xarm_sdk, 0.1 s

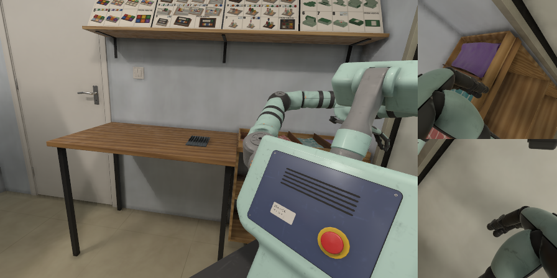R 584 55 946, 20 -14 -97, 80 -54 24, 81, tips 12 -11 103, 18 89 104, 3 89 105. L 705 175 946, -1 0 -100, -94 -33 1, 81, tips 13 11 103, 17 -85 105, 3 -89 105. Base. Camera -343 -146 1158, 60 76 -27, 79 -61 6
right.set_servo_cartesian([583.9, 55.3, 946.5, 165.9, 0.1, 56.1])
right.set_gripper_position(850)
right.move_thumb(12.4, -10.6, 102.9)
right.move_index(17.9, 88.9, 104.3)
right.move_middle(3.2, 89.4, 105.3)
left.set_servo_cartesian([705.0, 174.9, 945.5, 179.5, 0.2, -70.6])
left.set_gripper_position(850)
left.move_thumb(12.7, 10.5, 103.2)
left.move_index(17.5, -85.3, 105.4)
left.move_middle(3.2, -89.1, 105.4)
base.move(0.0, 0.0, 0.0)

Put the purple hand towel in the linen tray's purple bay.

finish()
